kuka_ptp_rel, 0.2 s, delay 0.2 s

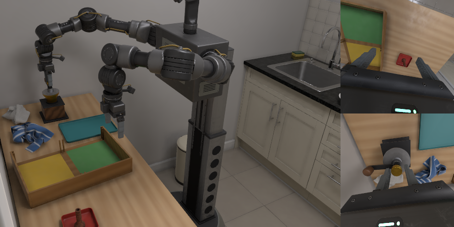R joints 105 42 -130 55 -70 26 100, 601 -535 216, 1 0 -100, -7 100 0, 38. L joints 114 29 -105 98 -84 20 157, 539 233 326, 0 0 -100, 0 100 0, 110. Torso joints 886. Base. Camera 957 1264 1010, -48 -73 -49, -85 52 5

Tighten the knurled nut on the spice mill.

R: PTP_REL {A1 0.68, A2 -0.18, A3 -1.84, A4 0.71, A5 1.38, A6 1.06, A7 -24.02}
